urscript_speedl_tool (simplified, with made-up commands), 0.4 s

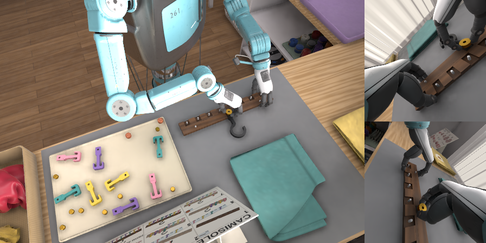R 145 849 520, 0 100 1, 97 0 -25, 16, tips 15 31 124, 24 62 125, 6 62 125. L 274 864 591, 0 100 0, -38 0 93, 50, tips 15 -15 124, 21 -79 125, 4 -80 125. Base. Camera 880, -4 87 49, 100 5 0

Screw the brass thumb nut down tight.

right: speedl(in_tool([0.000, 0.001, -0.003, -0.01, 0.00, 0.81]), a=5)
right: rq_move(252)
right: set_thumb([0.000, 0.000, 0.000])
right: set_index([0.000, 0.000, 0.000])
right: set_middle([0.000, 0.000, 0.000])
left: speedl(in_tool([0.000, 0.000, 0.000, 0.00, 0.00, 0.00]), a=5)
left: rq_move(162)
left: set_thumb([0.000, 0.000, 0.000])
left: set_index([0.000, 0.000, 0.000])
left: set_middle([0.000, 0.000, 0.000])
set_base([0.000, 0.000, 0.000])
